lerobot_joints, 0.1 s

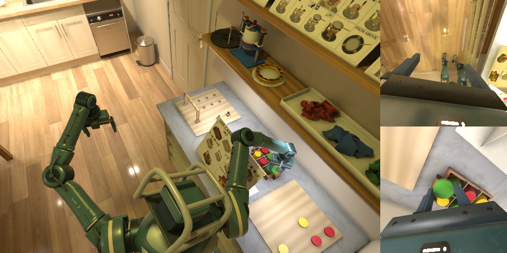R joints 105 21 116 87 73 61 110, 296 -620 102, 0 0 -100, 51 86 0, 48. L joints 114 35 -85 65 100 -115 33, 530 262 418, 0 0 -100, 0 -100 0, 110. Torso joints 473. Base. Camera -180 13 1274, 60 -15 -79, -23 -97 1
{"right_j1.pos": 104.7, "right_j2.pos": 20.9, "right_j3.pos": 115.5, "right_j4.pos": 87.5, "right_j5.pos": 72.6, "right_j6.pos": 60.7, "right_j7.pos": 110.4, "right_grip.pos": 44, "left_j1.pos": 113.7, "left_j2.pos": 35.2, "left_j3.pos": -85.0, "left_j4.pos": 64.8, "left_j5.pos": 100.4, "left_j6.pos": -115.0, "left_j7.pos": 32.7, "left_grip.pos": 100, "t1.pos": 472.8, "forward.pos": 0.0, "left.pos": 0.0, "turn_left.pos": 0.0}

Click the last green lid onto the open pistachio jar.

{"right_j1.pos": 103.9, "right_j2.pos": 18.2, "right_j3.pos": 116.6, "right_j4.pos": 86.8, "right_j5.pos": 72.9, "right_j6.pos": 60.9, "right_j7.pos": 113.5, "right_grip.pos": 35, "left_j1.pos": 113.7, "left_j2.pos": 35.2, "left_j3.pos": -84.9, "left_j4.pos": 64.8, "left_j5.pos": 100.5, "left_j6.pos": -115.0, "left_j7.pos": 32.8, "left_grip.pos": 100, "t1.pos": 472.8, "forward.pos": 0.0, "left.pos": 0.0, "turn_left.pos": 0.0}
